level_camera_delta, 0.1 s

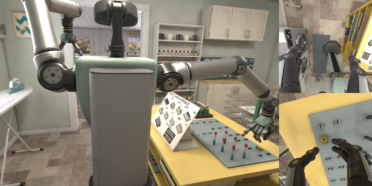R 750 507 900, -1 100 1, -99 -1 -11, 34, tips 0 -27 145, 23 25 147, 0 25 147, -23 102 129. L -439 71 1075, 0 100 0, 97 0 24, 126, tips 0 76 145, 23 -74 147, 0 -74 147, -23 -74 147. Base. Camera 1432, 1 26 96, 100 -3 0

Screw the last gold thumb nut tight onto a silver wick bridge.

R502505499500496500501t500499500i500500500m500500500r500500500 L500500500 B500500500
